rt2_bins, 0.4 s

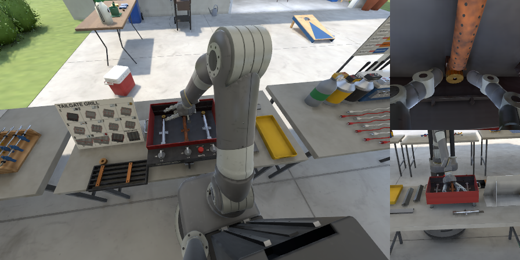R 620 54 93, 43 8 -90, 5 99 11, 36, tips 0 -31 176, 30 125 157, 0 28 178, -30 124 157. Base. Head -15 55. Camera 10 138 774, 55 -15 -82, -26 -97 0

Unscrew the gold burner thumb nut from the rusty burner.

0 128 128 128 128 128 128 215 128 134 128 128 128 128 128 123 128 128 128 128 128 128 128 128 128
